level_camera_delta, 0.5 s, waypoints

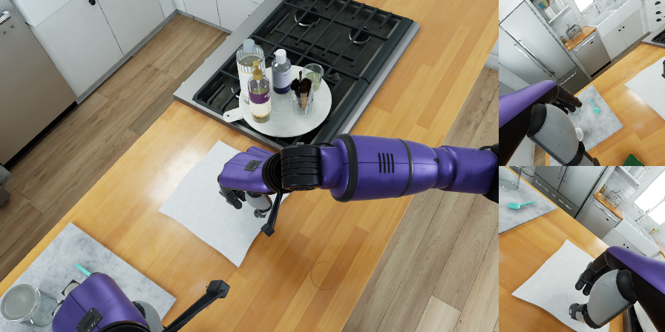R -88 995 474, 1 100 -1, -82 2 58, 38, tips 26 50 218, 37 114 220, 7 114 219, -22 115 213, -48 119 191. L -269 747 124, 0 100 0, 82 0 -57, 168, tips 26 18 216, 37 -182 218, 7 -183 219, -22 -184 213, -49 -181 180. Camera 1060, -7 85 52, 100 9 0

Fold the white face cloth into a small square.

R494507501501500501499t500500499i500501500m500500500r500500500l500500500 L500500500
